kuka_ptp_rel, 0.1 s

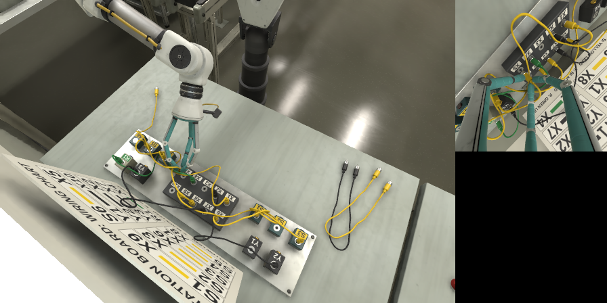R joints 96 26 -108 112 -139 69 -92, 610 13 94, 71 12 -70, 68 17 71, 14, tips 0 -22 199, 9 4 201, -7 4 200. Torso joints 393. Base. Camera 772 259 688, -40 -22 -89, -45 89 -2

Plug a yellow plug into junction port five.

PTP_REL {A1 -0.06, A2 -0.05, A3 -0.02, A4 -0.03, A5 -0.07, A6 0.01, A7 0.05}
GRIP(0.5)
